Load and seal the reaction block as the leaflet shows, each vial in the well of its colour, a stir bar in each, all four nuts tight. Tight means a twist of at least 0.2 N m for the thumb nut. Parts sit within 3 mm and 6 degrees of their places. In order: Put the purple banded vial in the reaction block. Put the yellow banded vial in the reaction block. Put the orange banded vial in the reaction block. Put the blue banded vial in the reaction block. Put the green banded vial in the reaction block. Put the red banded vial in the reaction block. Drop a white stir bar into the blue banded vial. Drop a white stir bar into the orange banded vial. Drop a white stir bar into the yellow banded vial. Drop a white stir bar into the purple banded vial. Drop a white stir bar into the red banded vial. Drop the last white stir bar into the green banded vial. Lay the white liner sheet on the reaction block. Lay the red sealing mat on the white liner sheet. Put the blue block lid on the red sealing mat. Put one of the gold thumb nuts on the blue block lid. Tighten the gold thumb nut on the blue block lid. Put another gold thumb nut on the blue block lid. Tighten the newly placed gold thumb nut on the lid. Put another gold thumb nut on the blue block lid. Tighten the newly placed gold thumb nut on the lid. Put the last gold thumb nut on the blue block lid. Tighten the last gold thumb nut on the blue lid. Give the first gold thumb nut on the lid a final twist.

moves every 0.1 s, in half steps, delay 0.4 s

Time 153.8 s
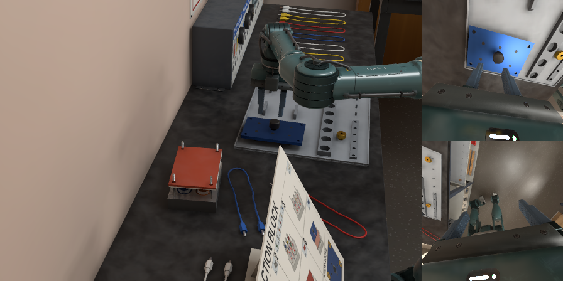C532 R695643661501600500594500535110e761621660 L542699612500600500598500479042e554641537

hold
hold
L502512500502502500500
L502522498
L502534498
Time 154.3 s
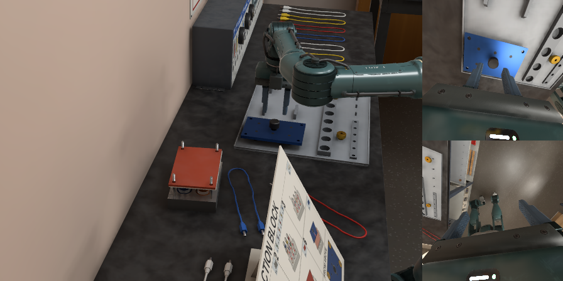C532 R695643661501600500594500535110e761621660 L544700614500600500598500479042e554641539

L502538498
L502536500
L500528500
hold
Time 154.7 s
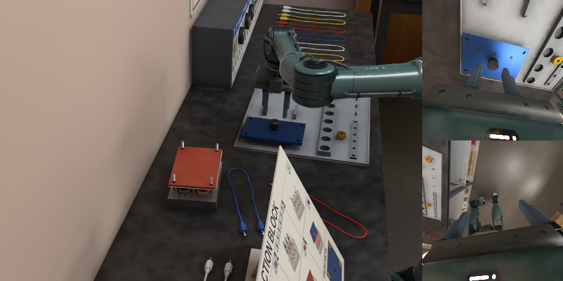C532 R695643661501600500594500535110e761621660 L544703614500600501598500478042e554642539

L500504500
hold
L500500500500500500476
hold
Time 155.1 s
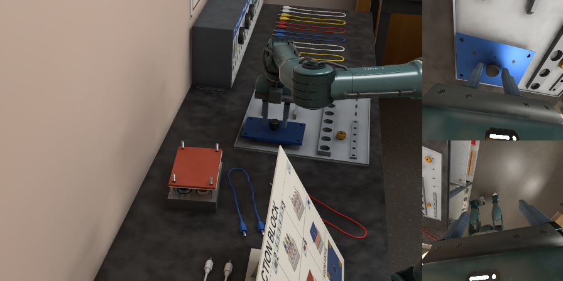C532 R695643661501600500594500535110e761621660 L545710614500600501598500478042e554643539

hold
hold
hold
hold
hold
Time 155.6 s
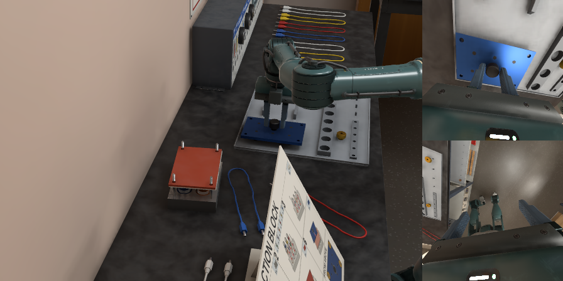C532 R695643661501600500594500535110e761621660 L545710614500600501598500478028e554643539

hold
L500490500
L500478498500502500500
L496464490500510500500
L489456474500520500500
L476446451500534500500
L463442431500548500500
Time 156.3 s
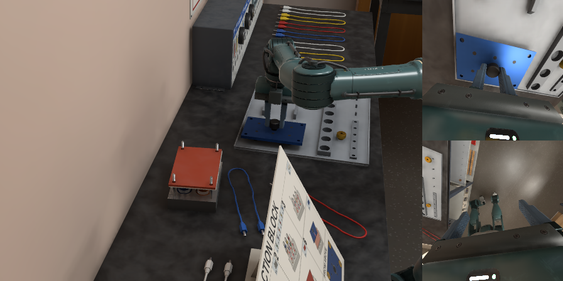C532 R695643661501600500594500535110e761621660 L545710614500600501598500478027e554643539

L449442418500556500500
L439446412500560500500
L429456413498562500500
L421464415498562500500e515504461
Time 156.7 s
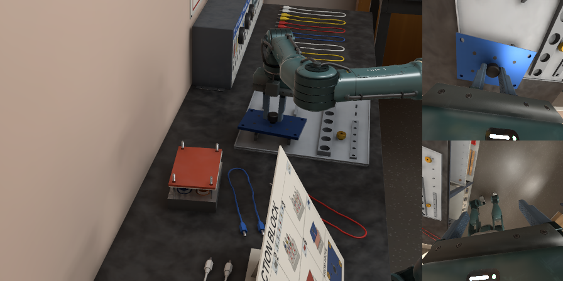C532 R695643661501600500594500535110e761621660 L542701608500600501593500463027e555642533

L415474415500564502500e511506470
L413486417500562502500e509504480
L417498417500560502500e505500486
L425504421498556500500e504500490
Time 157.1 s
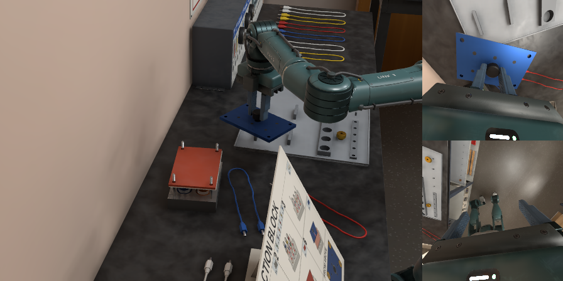C532 R695643661501600500594500535110e761621660 L529690590501600501568500427027e558640520

L443506432498546502500e504500492
L460506446500536502500e504500492
L474504461500524500500e502502492
L485502473500516500500e502500496
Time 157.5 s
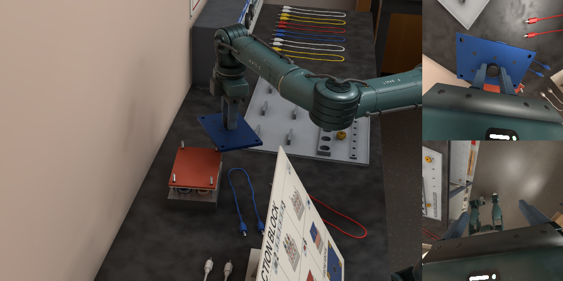C532 R695643661501600500594500535110e761622660 L511687571501600501528501404027e561641515

L489500480498514502500e502500496
L491500480498512502500e502500496
L491500482500510500500e500500496
L493498486500508500500e500500500
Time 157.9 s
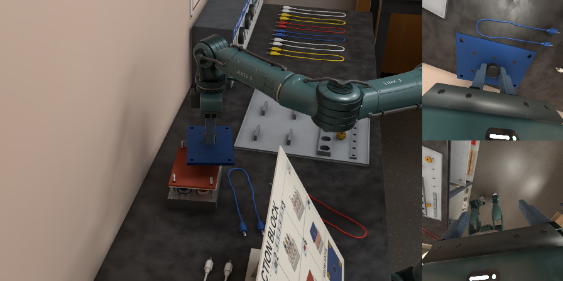C532 R695643661501600500594500535110e761621660 L501689559501600501501501400027e561641514

L496498492500504500500e500500498
Le500500500
hold
hold
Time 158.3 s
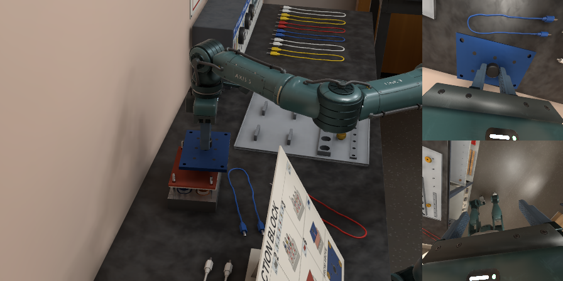C532 R695643661501600500594500535110e761621660 L499689555500600501491501400027e562641513

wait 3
L492500502
L482506503
L478512503
L480514503
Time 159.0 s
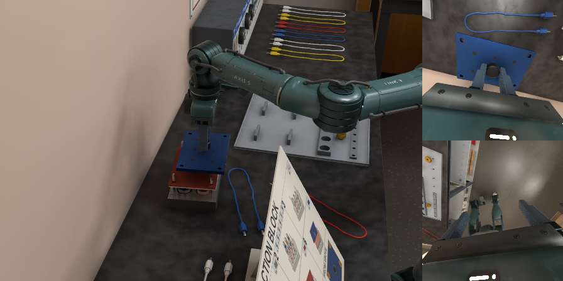C532 R695643661501600500594500535110e761621660 L498689554500600501490501401027e562641513

L490512502
L498510500
L500514500
L500520500
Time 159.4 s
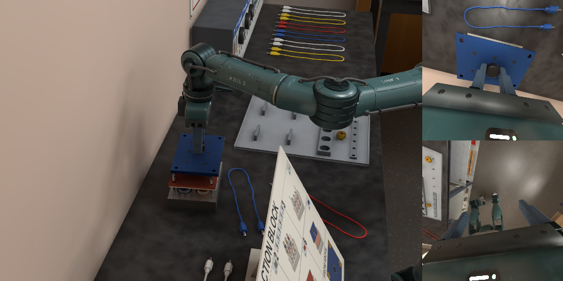C532 R695643661501600500594500535110e761621660 L494692554501600501490501401027e560641516

L500522500
L502518500
L502508500
hold
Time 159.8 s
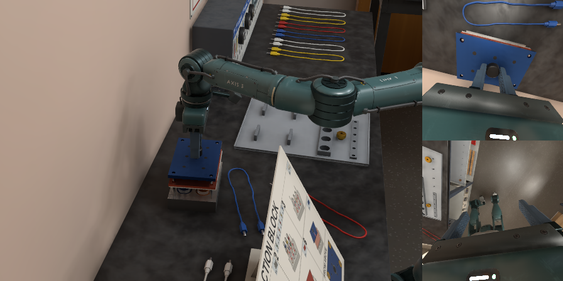C532 R695643661501600500594500535110e761621660 L494695554500600501490501401027e559641518

hold
L500502500500500500514
L500502500500500500513
hold
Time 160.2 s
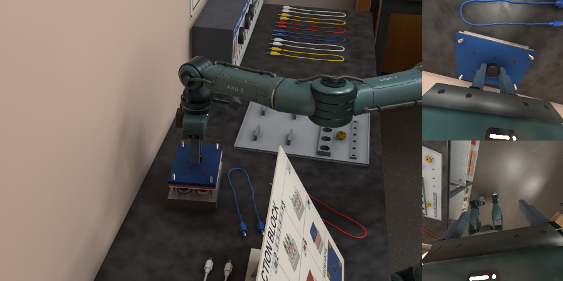C532 R695643661501600500594500535110e761621660 L494699554500600501490501401027e559641518

hold
hold
hold
L500488500
L502478500
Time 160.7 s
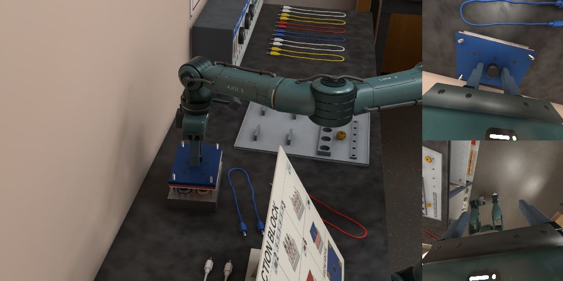C532 R695643661501600500594500535110e761621660 L494699554501600501490501401040e559641518

L508470506500494500500
L521468513500484500494
L541476530500470500500
L562486548500456500500
L578494559500444498500
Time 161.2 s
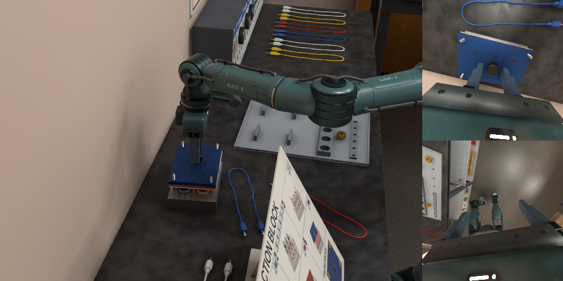C532 R695643661501600500594500535110e761621660 L494697555500600501490501401040e560641518

Re500498500 L589496567500438498500e507506486
L593498570500436498500e504508494
L591500575500436500500
L591504575500436498500
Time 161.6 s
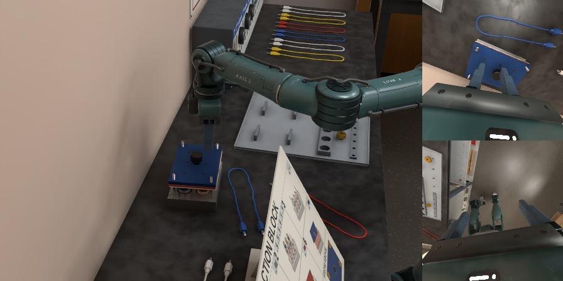C532 R695643661501600500594500535110e761621660 L502691561500600501511501401034e561641514

L591504579502436498500
L591506581502436498500
L591506581500436498500
L589508581500436498500
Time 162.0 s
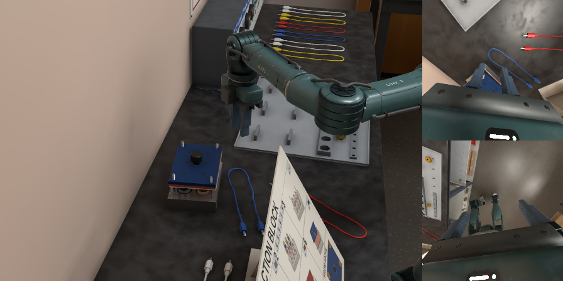C532 R695643661501600500594500535110e761621660 L521691575500600500555500416034e562641512

L587510583500436498500
L585512587502436498500
L584512589502436500500
Re500500500 L580512589500436500500e486496595
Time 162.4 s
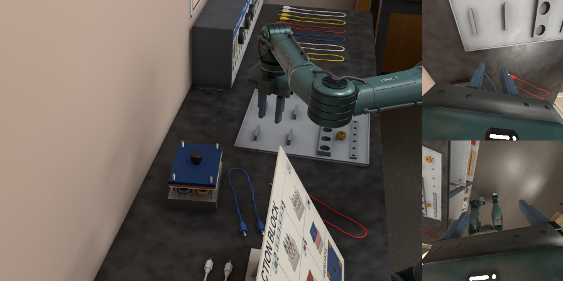C532 R695643661501600500594500535110e761621660 L541692592500600500587500451034e559641519

L578516591500436498500e492494602
L572516593502436498500
L570520593500436500500
L566522596500436500500
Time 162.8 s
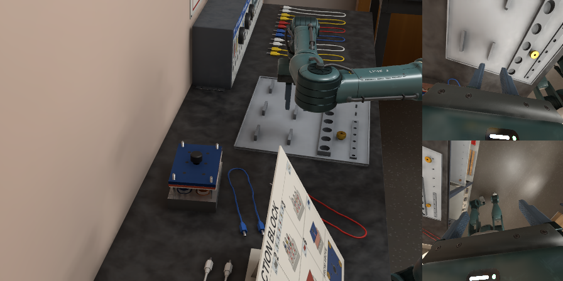C532 R695643661501600500594499535110e761621660 L559694611500600500600500496034e554641535

L562524598502436500500
L558526598502436500500e532506603
L558526598502436500500
L558524596502434500500
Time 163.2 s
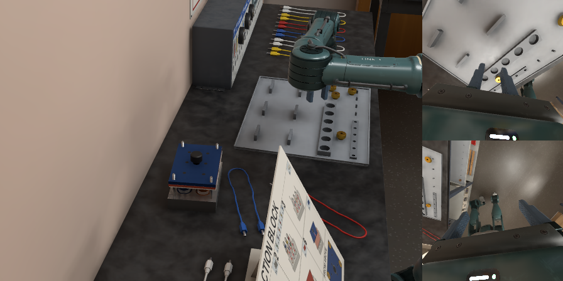C532 R695643661501600500594499535110e761621660 L575698631500600500591500542034e554641559

L558524592500436500500
L559520588500438500500
L561516582502440500500
L553512566502450500500e556506558
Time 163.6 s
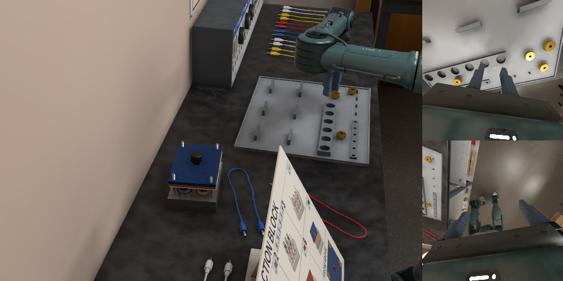C532 R695643661501600500594499535110e761621660 L589703652500600500561500579034e561643582

L542508550502460500500e548500546
L527504533502472500500
L517502519502484500500
L506500510500492500500
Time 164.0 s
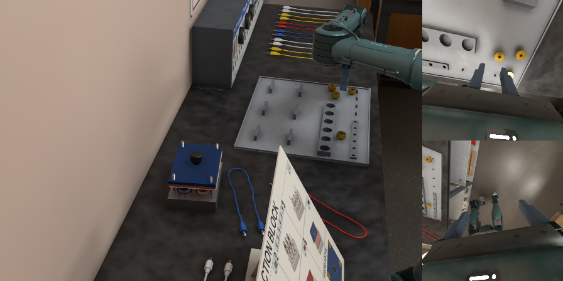C532 R695643661501600500594499535110e761621660 L602707671500600499519501598034e575646601

hold
hold
hold
hold
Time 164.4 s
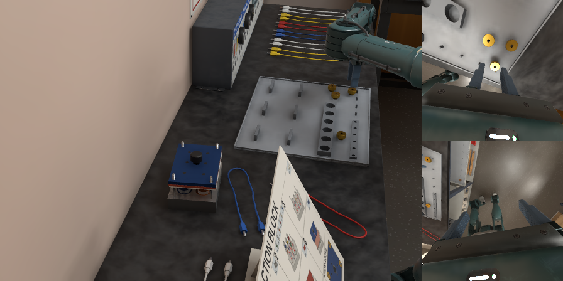C532 R695643661501600500594500535110e761621660 L609709679500600500497500600034e582647609

L502508502
L504516506
L502528506
L502534504
L500532502
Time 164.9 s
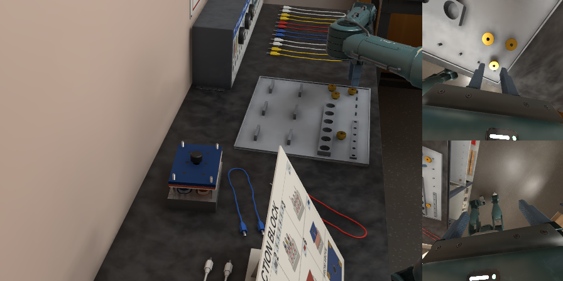C532 R695643661501600500594500535110e761621660 L609709679500600500496500600034e583647609

L500522500
hold
L500502500
hold
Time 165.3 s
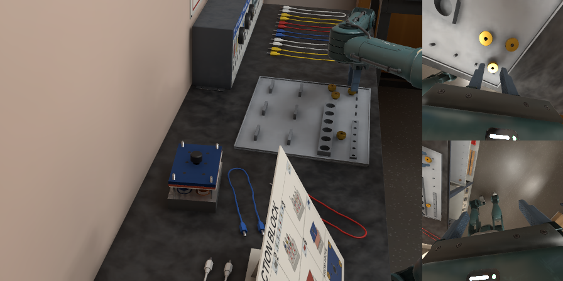C532 R695643661501600500594500535110e761621660 L610714680500600499495501600034e585650610

L500500500502500500484
hold
hold
hold
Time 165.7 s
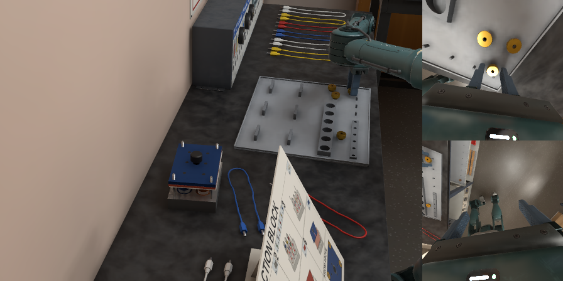C532 R695643661501600500594500535110e761621660 L610717680500600500496500600034e585651610

hold
L500500500500500500493
L500500500500500500504
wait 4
L500490500
L500476500
L498460498500498500500
L490450490498494500500
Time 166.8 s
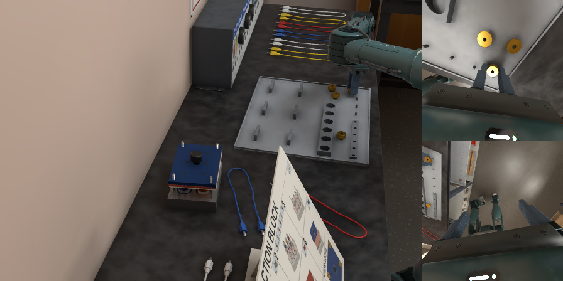C532 R695643661501600500594500535110e761621660 L610717680500600500496500600025e585651610

L469442471500488500500e461466470
L446442448500482500500e440464448
L425448429500476500500e427472427
L415458415498474500500e427480415
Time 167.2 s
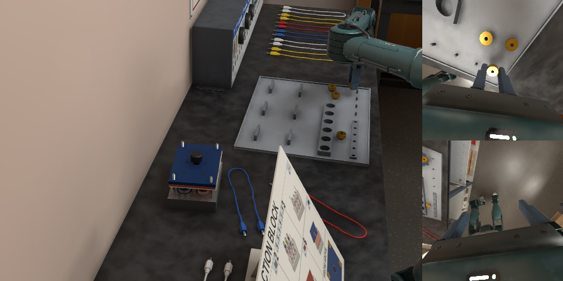C532 R695643661501600500594500535110e761621660 L610711680500600500494500600025e584649609

L406468410498472500500e432486405
L404474410498472500500e440490398
L404480412498472498500e450494398
L402484410498470498500e460494399
